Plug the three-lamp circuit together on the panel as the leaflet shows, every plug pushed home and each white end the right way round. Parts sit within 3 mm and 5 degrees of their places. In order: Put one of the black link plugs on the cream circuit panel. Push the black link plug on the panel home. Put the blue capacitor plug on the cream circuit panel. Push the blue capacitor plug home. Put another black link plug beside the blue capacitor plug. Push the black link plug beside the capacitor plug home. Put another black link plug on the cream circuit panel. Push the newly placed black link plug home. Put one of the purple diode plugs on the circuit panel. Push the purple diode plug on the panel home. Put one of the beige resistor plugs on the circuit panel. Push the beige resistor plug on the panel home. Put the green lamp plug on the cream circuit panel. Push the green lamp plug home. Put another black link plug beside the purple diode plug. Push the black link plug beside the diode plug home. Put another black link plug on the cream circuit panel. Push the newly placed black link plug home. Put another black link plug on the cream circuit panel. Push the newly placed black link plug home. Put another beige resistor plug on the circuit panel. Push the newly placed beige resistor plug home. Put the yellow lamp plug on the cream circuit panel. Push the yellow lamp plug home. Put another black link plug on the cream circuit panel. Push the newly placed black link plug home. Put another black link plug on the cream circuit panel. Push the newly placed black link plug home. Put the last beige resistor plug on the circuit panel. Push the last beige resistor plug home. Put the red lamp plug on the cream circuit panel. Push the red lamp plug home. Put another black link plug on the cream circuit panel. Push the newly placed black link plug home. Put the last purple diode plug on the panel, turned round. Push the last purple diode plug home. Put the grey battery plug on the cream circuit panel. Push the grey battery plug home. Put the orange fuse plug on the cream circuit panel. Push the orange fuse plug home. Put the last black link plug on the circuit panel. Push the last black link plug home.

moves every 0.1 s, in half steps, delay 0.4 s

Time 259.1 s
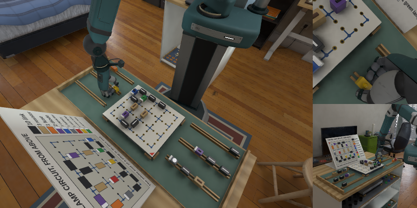C556 R460640368536580548452561436010t517546622i523570599m505573605e496508386

hold
R500506500
R500502500
R500496500
R500492500
R498486500
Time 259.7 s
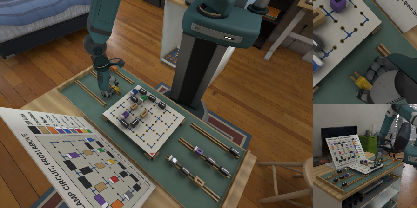C556 R460640368536580548452561436010t516547622i523571599m505573605e496508386

R498482500
R500480500
R502478498500498500500
R506478497500494500500
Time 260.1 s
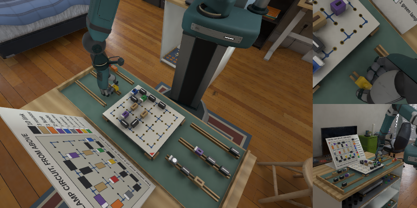C556 R460635368536580548452561436011t516547622i523571600m505573605e497506386

R509480495500492500500
R511482493500490500500
R515486490500486500500
R519492488500482498500
